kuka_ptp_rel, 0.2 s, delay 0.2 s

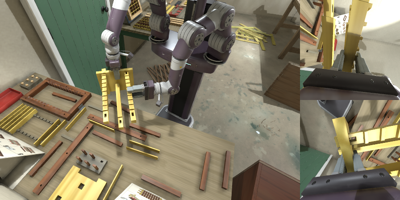R joints 6 16 32 96 0 36 38, 432 -231 267, 0 0 -100, 70 71 0, 22. L joints -21 33 59 82 -24 -85 -88, 504 -78 278, 71 -70 -1, 1 0 100, 35. Torso joints 833. Base. Camera 904 305 845, -55 -36 -75, -56 83 2

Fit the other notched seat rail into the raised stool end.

R: GRIP(0.0)
L: PTP_REL {A1 -0.89, A2 -0.15, A3 0.08, A4 0.15, A5 0.89, A6 -0.05, A7 -0.10}
L: GRIP(0.0)
